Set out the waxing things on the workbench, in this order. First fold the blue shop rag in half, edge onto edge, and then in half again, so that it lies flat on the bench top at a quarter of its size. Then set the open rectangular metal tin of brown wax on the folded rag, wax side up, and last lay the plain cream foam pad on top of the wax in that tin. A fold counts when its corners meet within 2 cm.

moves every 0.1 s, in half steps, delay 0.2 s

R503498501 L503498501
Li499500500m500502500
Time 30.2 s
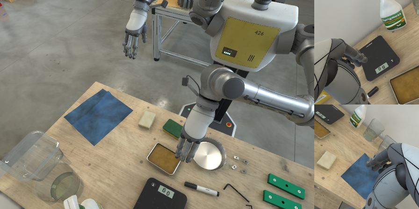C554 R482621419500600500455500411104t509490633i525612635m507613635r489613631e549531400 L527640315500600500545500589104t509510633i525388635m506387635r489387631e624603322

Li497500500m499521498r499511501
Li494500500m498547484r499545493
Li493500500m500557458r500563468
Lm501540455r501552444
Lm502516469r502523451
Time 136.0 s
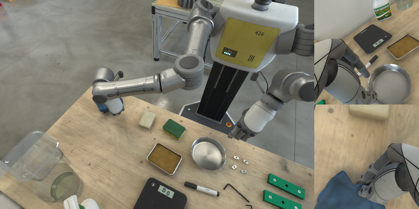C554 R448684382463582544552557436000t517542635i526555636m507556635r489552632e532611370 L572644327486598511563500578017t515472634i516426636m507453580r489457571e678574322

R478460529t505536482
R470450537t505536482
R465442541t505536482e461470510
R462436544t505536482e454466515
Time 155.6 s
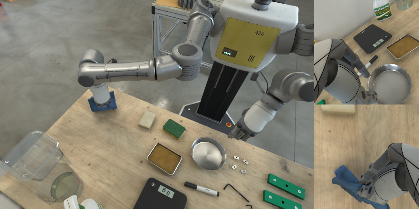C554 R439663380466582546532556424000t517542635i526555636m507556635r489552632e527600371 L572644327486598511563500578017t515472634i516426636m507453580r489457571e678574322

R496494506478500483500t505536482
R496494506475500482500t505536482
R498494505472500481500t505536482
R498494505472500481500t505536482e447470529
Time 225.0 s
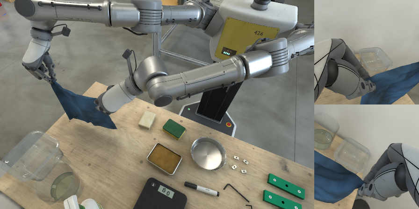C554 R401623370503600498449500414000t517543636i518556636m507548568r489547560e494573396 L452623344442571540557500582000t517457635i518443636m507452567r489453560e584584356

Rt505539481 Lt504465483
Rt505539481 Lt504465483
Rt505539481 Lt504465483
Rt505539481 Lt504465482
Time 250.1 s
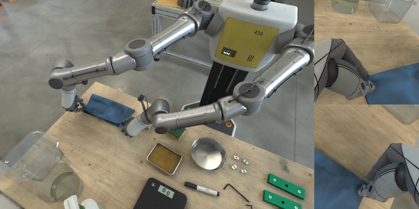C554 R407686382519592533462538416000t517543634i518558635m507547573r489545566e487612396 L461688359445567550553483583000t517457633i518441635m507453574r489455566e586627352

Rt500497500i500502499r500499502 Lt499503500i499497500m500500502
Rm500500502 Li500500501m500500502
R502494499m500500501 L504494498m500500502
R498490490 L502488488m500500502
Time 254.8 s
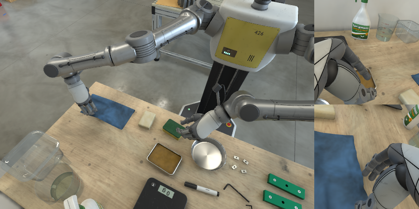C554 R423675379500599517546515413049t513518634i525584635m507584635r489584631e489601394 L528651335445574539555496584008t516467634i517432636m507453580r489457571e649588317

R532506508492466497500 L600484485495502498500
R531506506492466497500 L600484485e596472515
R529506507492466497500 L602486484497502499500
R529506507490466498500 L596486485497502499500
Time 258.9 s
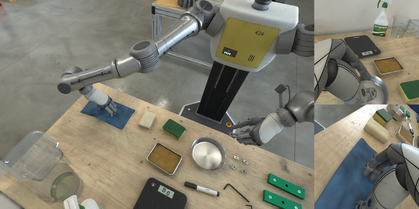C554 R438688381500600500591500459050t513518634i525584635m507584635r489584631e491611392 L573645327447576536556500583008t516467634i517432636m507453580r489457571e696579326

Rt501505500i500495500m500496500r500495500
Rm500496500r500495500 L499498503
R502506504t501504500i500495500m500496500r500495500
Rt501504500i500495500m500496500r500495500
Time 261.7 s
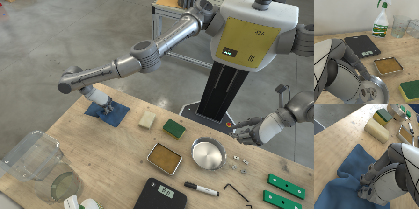C554 R438688381499600500591501459000t517541635i526553635m509554636r489551632e491611391 L573645327447576536556500583008t516467634i517432636m507453580r489457571e696579326

Rt505538482
Rt505537482
Rt505538482
Rt505538482
Rt505538482
Rt505537482
Rt505537482
Rt505537482
Rt505537482
Rt505537482
Rt505537482
Rt505537482
R500498504500502500500t505537482
R495484509500506500500t505537482
R491466515500508500500t505537482
R488446518500512500500t505537482
R485434522499514498500t505537482
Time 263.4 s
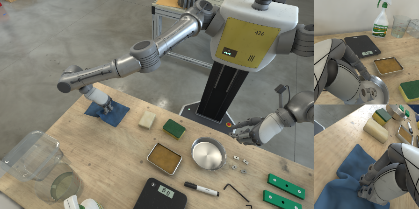C554 R437686382499600500590501457000t517541635i526553635m509555636r489551632e491609392 L572645327447576536556500583008t516467634i517432636m507453580r489457571e696579326

R481428526499518498500t505537482
R476430530500522500500t505537482
R474432531500526500500t505537482e482450523
R474438531500528500500t505537482
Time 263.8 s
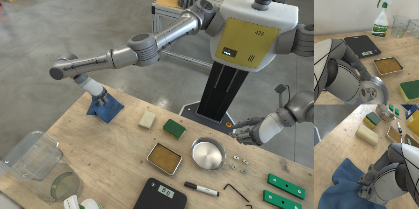C554 R434674386500600500586500448000t517541635i526553635m509555636r489551632e489603393 L572645327447576536556500583008t516467634i517432636m507453580r489457571e696579326

R478446529500526500500t505537482
R482458523500520500500t505537482
R487470516500514500500t505537482
R494480511500510500500t505537482
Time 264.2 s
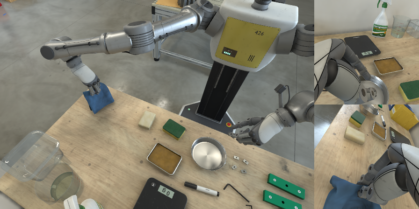C554 R428661392500600500574500433000t517541635i526553635m509555636r489551632e486593397 L572645327447576536556500583008t516467634i517432636m507453580r489457571e696579326

Rt505537482
Rt505537482
Rt505537482
Rt505537482
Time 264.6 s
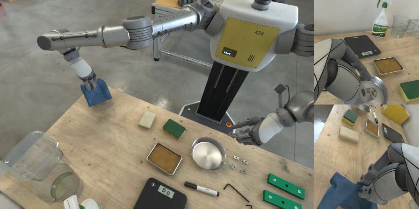C554 R426657394500600500569500427000t517541635i526553635m509555636r489551632e485590399 L572645327447576536556500583008t516467634i517432636m507453580r489457571e696579326

R501498502t505537482
Rt505537482
Rt505537482
Rt505537482
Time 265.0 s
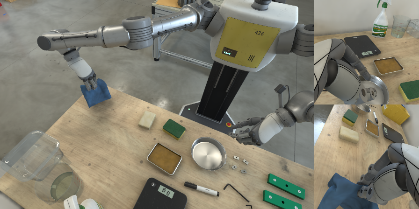C554 R426657394500600500569500427000t517541635i526553635m509555636r489551632e485590399 L572645327447576536556500583008t516467634i517432636m507453580r489457571e696579326

Rt505537482
Rt505537482
Rt505537482
Rt505537482
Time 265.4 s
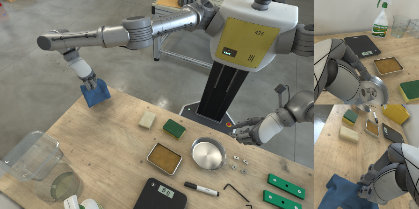C554 R426657394500600500569500427000t517541635i526553635m509555636r489551632e485590399 L572645327447576536556500583008t516467634i517432636m507453580r489457571e696579326

Rt505537482
Rt505537482
Rt505537482
Rt505537482
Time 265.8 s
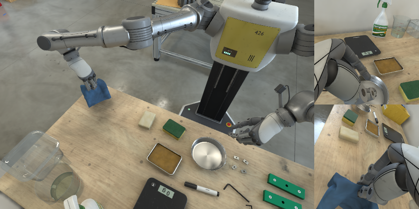C554 R426657394500600500569500427000t517541635i526553635m509555636r489551632e485590399 L572645327447576536556500583008t516467634i517432636m507453580r489457571e696579326

Rt505537482
Rt505537482
Rt505537482
Rt505537482
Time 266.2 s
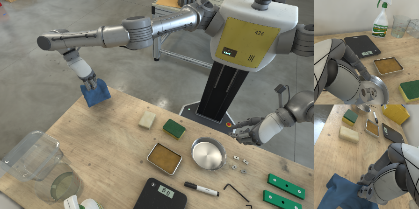C554 R426657394500600500569500427000t517541635i526553635m509555636r489551632e485590399 L572645327447576536556500583008t516467634i517432636m507453580r489457571e696579326

Rt505537482
Rt505537482
R509502496t505537482
R520508485501500502500t505537482
R531512471503500503500t505537482
R540516461506500504500t505537482
R544522455507500506500t505537482
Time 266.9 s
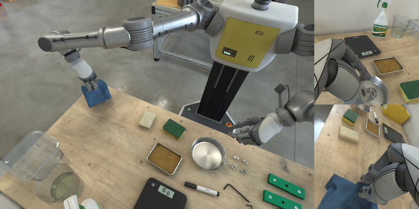C554 R428659392500600500569501427000t517541635i526553635m509555636r489551632e489591395 L572645327447577536556500583008t516467634i517432636m507453580r489457571e696579326

R549526451507500506500t505537482e550510455
R550532450512500512500t505537482e565510448
R549538453519500520500t505537482e583522440
R549542453525500524500t505537482
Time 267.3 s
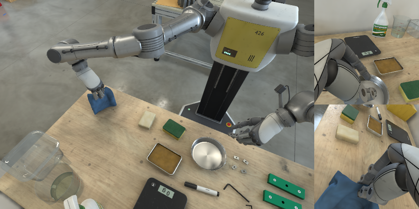C554 R437664382495600506568507427000t517541635i526553635m509555636r489551632e501592385 L572645327447576536556500583008t516467634i517432636m507453580r489457571e696579326

R549542451528500525500t505537482
R549544451528500525500t505537482
R547546452526500526500t505537482
R543542458524500525500t505537482
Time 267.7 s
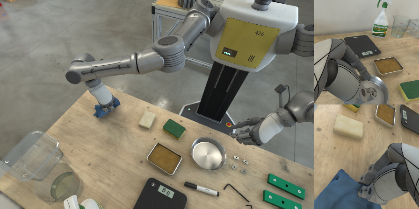C554 R446673373479595523565532431000t517541635i526553635m509555636r489551632e521601374 L572645327447576536556500583008t516467634i517432636m507453580r489457571e696579326

R537536465521498519500t505537482e566538482
R528528475515498515500t505537482e545522489
R518520481511500511500t505537482e528514494
R511510491507500506500t505537482e512508497
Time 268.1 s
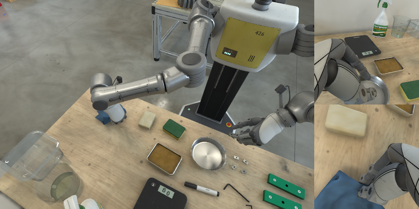C554 R454682364464585539559553438000t517541635i526553635m509555636r489551632e536608369 L573645327447576536556500583008t516467634i517432636m507453580r489457571e696579326

R505502496502500504500t505537482 Le490496498
Rt505537482
Rt505537482
R500500504t505537482
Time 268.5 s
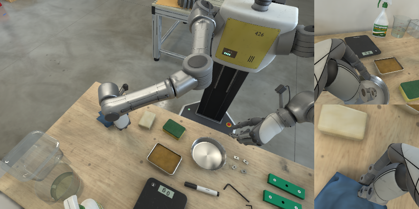C554 R456684362460582542556558440000t517541635i526553635m509555636r489551632e539608369 L573645327447576536556500583008t516467634i517432636m507453580r489457571e696578327

Rt505537482
Rt505537482
R497498503t505537482
Rt505537482
Rt505537482
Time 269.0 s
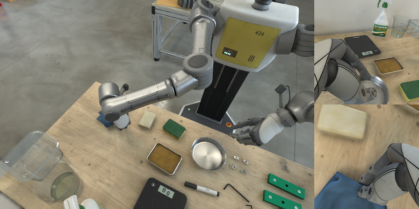C554 R456684362460582542556557440000t517541635i526553635m509555636r489551632e539609369 L573645327447576536556500583008t516467634i517432636m507453580r489457571e696579327

Rt505537482
Rt505537482
Rt505537482
Rt505536483r499501500
Rt503525489i496489495m497495496r499505500
Rt500505496i499505499m498505498r500515501
Rt499493499i500514500m499511499r500516500
Rt498490500i500512499m499513500
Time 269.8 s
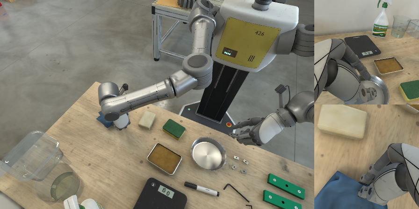C554 R456684362461582542556557440000t517542634i525556636m507556635r488557632e538609369 L573645327447576536556500583008t516467634i517432636m507453580r489457571e696579327

Rt498489501i500511500m499510501r500505499
Rt499495500i500504500m499504500
Rt500499500
R500496504i500499500
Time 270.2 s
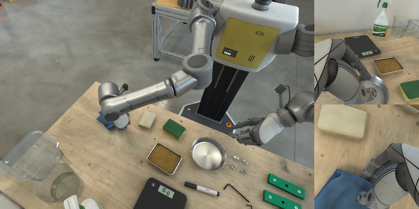C554 R456684362460582542556557440021t516532634i525570635m506569635r489569631e538609369 L573645327447576536556500583008t516467634i517432636m507453580r489457571e696579327

R503484501496500495500
R506472498492500492500e483472501
R507458495488500488500e478454505
R508450494486500487500
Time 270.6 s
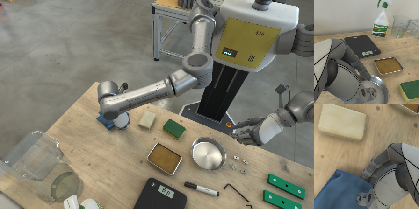C554 R456681362463584540558554439021t516532634i525569635m506569635r489569631e538606369 L573645327447576536556500583008t516467634i517432636m507453580r489457571e696578326

R508450494486500487500
R508458494488500488500
R505468496492500491500
R501478497493500494500
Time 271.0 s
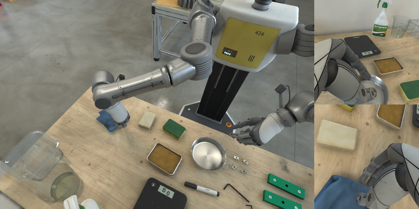C554 R458672360470590532562544435021t516532634i525569635m506569635r489569631e536598369 L573645327447576536556500583008t516467634i517432636m507453580r489457571e696579327

hold
R501496502
hold
hold
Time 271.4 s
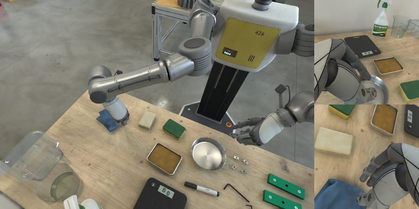C554 R459669359473592528563539433021t516532634i525569635m506569635r489569631e534594370 L573645327447576536556500583008t516467634i517432636m507453580r489457571e696579327

hold
hold
hold
R501500502
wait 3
Rt500499501i500503501m500499500
Rt498489502i499514503m500490493r500494497
Rt495474502i497527502m499480474r500480482
Rt494464499i494533499m500480457r500472458
Rt495471497i493527496m500490462r500483454
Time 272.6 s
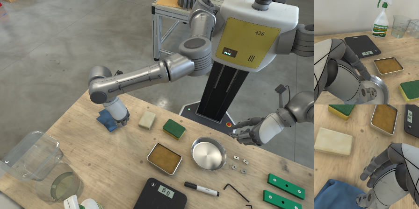C554 R459669359473592528563539433028t514526636i524578638m506562630r489565629e534594370 L573645327447576536556500583008t516467634i517432636m507453580r489457571e696579327

Rt498483497i495516497m501498477r500497464
Rt499493498i497507498m501499491r501503483
Rm501500494r501501492
Rm500501496
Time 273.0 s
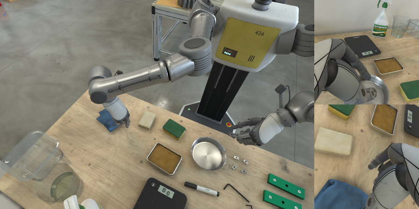C554 R459669359473592528563539433071t509492634i517611634m506546585r488543576e534594370 L573645327447576536556500583008t516467634i517432636m507453580r489457571e696579327

Rr500500499
hold
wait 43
R500500504e487480506
Re482462510
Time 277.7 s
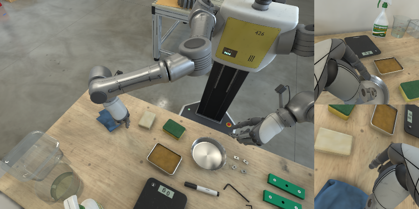C554 R459669359473592528563539433073t509490633i516612634m506547580r489544572e534594370 L573645327447576536556500583008t516467634i517432636m507453580r489457571e696579327

Re481456512
Rt500504501i500494502e481462512
R505500507497496503500t501507501i500491501e492472508
R513506514496490506500t502510501i500488501e508478503
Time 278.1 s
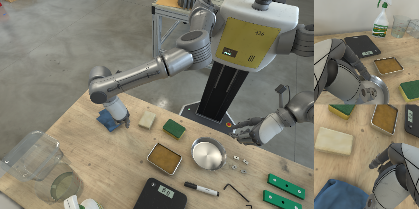C554 R459669359473592528563539433073t509490633i516612634m506547580r489544572e531585372 L573645327447576536556500583008t516467634i517432636m507453580r489457571e696579327

R520514522493486509500t502510500i500489500e523488497
R524516527492482512500t502509500i500490500e531488496
R528518529491478515500t502509500i500490500
R529520533491476515500t502510500i500490500
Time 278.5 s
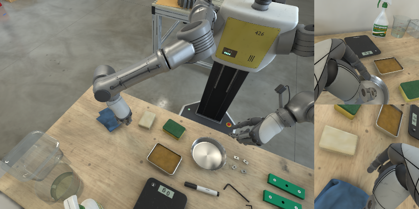C554 R461672362466591523566540437054t511502634i516597636m506547580r489544572e536580372 L572645327447576536556500583008t516467634i517432636m507453580r489457571e696579327

R524520531493480514500t502510500i500490500
R520516526494484511500t502510500i500490500
R515512520495488509500t502509500i500489500
R511508515496490506500t501508500i500494500e511512495
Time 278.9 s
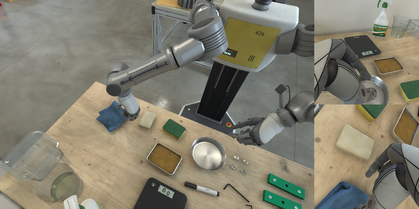C554 R466675367455589512571543444037t512513634i516585636m506547580r489544572e541578372 L573645327447576536556500583008t516467634i517432636m507453580r489457571e696579327

Rt501507500i500494500e507514495
Rt499499500i500495499
Rt500510498i501484496m500500498r500500498
Rt500501500i499499500m501500500r500500499
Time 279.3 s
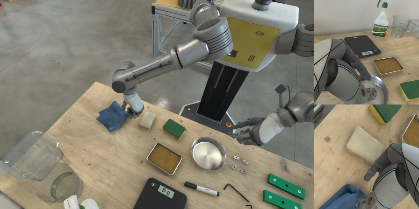C554 R468677369450586506572545448021t514524634i517575636m506547580r489544572e545579371 L573645327447576536556500583008t516467634i517432636m507453580r489457571e696579326

R499500503t500501500i500503501m500500501r500500501
R497506503t500500501i499507502r500500501e498514496
R493512503i500503500e495528493
R488520503e494540492
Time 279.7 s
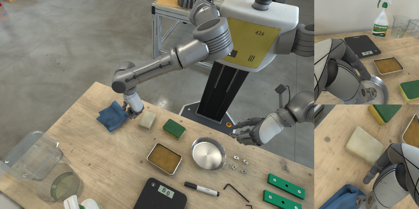C554 R468677369450587506572545448017t515526634i517572635m507547580r489544571e544579371 L573645327447576536556500583008t516467634i517432636m507453580r489457571e696579326

R487526501e491538493
R487526501e485530496
R488520503
R491516504
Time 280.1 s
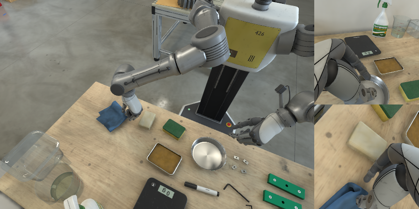C554 R466682369450587506572545448016t515528634i517573635m507547580r489544571e543586370 L573645327447576536556500583008t516467634i517432636m507453580r489457571e696579327

R494512502
hold
hold
Rt500502500
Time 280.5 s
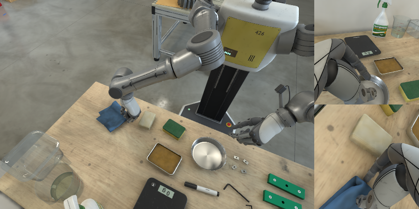C554 R464685369450587506572545448016t515528634i517573635m507547580r489544571e541588370 L573645327447576536556500583008t516467634i517432636m507453580r489457571e696578326

Rt501506500i500496500
hold
Rt501505500i500496500
Rt501504500i500496500
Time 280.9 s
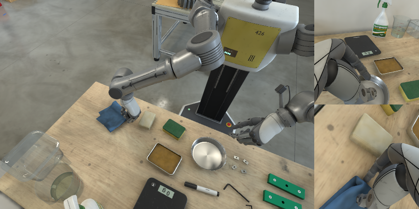C554 R464685369450587506572545448012t515532634i517572635m507547580r489544571e541588370 L573645327447576536556500583008t516467634i517432636m507453580r489457571e696578326

Rt501504500i500496500
Rt501504500i500496500
Rt501504500i500495500
Rt501504500i500495500
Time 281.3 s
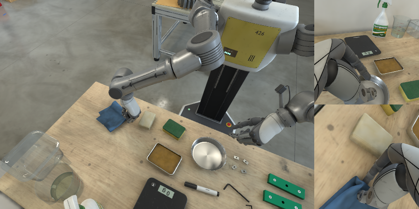C554 R464685369450587506572545448003t516537634i517566635m507547580r489544571e541588370 L573645327447576536556500583008t516467634i517432636m507453580r489457571e696578326

R499500503t501504500i501495500
Rt501504500i501495500
Rt501504500i501495500
Rt501505500i500494500
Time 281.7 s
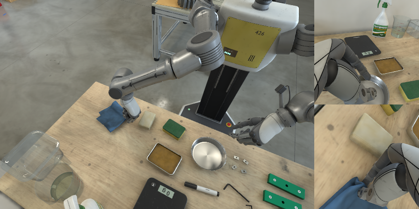C554 R464686369450587506572545448000t517542635i518561636m506547580r489544571e541588370 L573645327447576536556500583008t516467634i517432636m507453580r489457571e696578326

Rt501506500i501493499
Rt501507499i501493498
Rt501509498i501493498
Rt502521492i503479492m500500497r500500498
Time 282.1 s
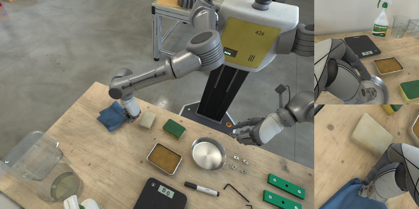C554 R464686369450587506572545448000t517543636i518559637m506547580r489544571e541588370 L573645327447576536556500583008t516467634i517432636m507453580r489457571e696578326

Rt504532485i506467485r500500497
Rt505537481i505462480m500500496r500500497
Rt505537481m500500497r500500497
Rt505538481m500500497r500500497
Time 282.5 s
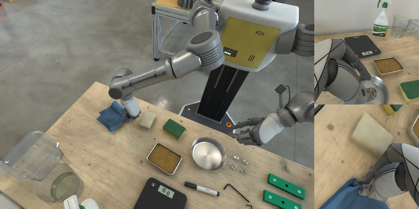C554 R464686369450587506572545448000t517544635i521557636m506547578r489544569e541588370 L573645327447576536556500583008t516467634i517432636m507453580r489457571e696578326

Rt505538481m500500497r500500497
Rt505538481m500500497r500501497
Rt505538481m501500497r500501497
Rt505538481m501500497r500501497
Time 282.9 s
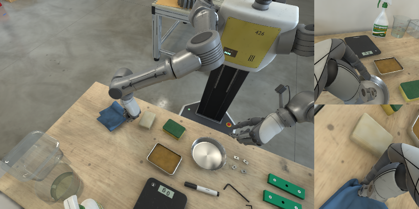C554 R464686369450587506572545448000t517543636i519556636m506547573r489544565e541588370 L573645327447576536556500583008t516467634i517432636m507453580r489457571e696578326

R499496503t505538481m500500497r500501497
R490484507498504496500t505539481m500501497
R480466509498508490500t505539481r500501498
R469448513498514486500t505538481m500501499r500501499
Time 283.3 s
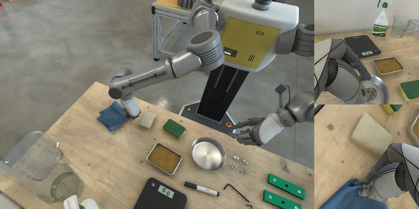C554 R464685369451587506572545448000t517543636i519556636m507547570r489545561e541588370 L573645327447576536556500583008t516467634i517432636m507453580r489457571e696578326

R461436517498518481500t505538481m500501499
R453426518499520478500t505538481
R450422519499522477500t505538481
R448422527498524475500t505538481e429498526
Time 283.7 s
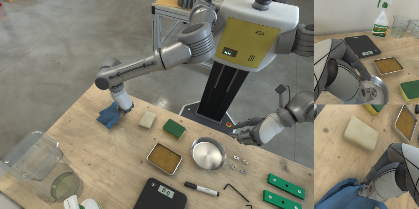C554 R456672372464593511571535438000t517543636i519556636m507549568r489546560e530581374 L573645327447576536556500583008t516467634i517432636m507453580r489457571e696578326

R448426535498524475500t505539481e429510526
R452438540497524473500t505538481
R456450545497526473500t505539481
R459458552497528473500t505539481
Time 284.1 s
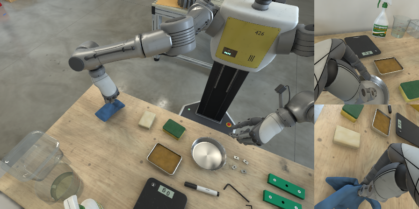C554 R447657378484598515564521426000t517543636i518556636m507549567r489546560e515579380 L573645327447576536556500583008t516467634i517432636m507453580r489457571e696578326

R461464556497528473500t505539481
R462468560497526473500t505539481
R465472561497526473500t505539481
R470476556497524477500t505539481e436488564
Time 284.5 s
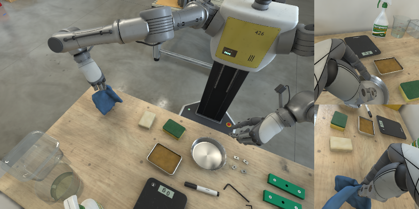C554 R439649389507599514551509415000t517543636i518556636m507549567r489546560e498577391 L572645327447576536556500583008t516467634i517432636m507453580r489457571e696578326

R475480548498520481500t505539481
R483482536498514486500t505539481
R491488524498510490500t505539481
R497494512t505539481
